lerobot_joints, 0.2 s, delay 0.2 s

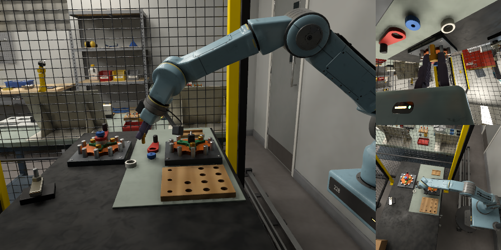R joints -9 47 -20 69 -2 41 4, 781 -50 88, 50 -18 -85, 36 93 1, 15. Torso joints 588. Base. Camera 683 694 318, -5 -96 -27, -100 6 -3
{"j1.pos": -9.0, "j2.pos": 46.8, "j3.pos": -20.1, "j4.pos": 69.5, "j5.pos": -2.5, "j6.pos": 40.7, "j7.pos": 4.2, "grip.pos": 20, "t1.pos": 587.7, "forward.pos": 0.0, "left.pos": 0.0, "turn_left.pos": 0.0}

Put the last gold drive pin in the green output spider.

{"j1.pos": -12.2, "j2.pos": 43.0, "j3.pos": -25.7, "j4.pos": 77.2, "j5.pos": -0.9, "j6.pos": 38.3, "j7.pos": 8.9, "grip.pos": 0, "t1.pos": 586.8, "forward.pos": 0.0, "left.pos": 0.2, "turn_left.pos": 0.0}
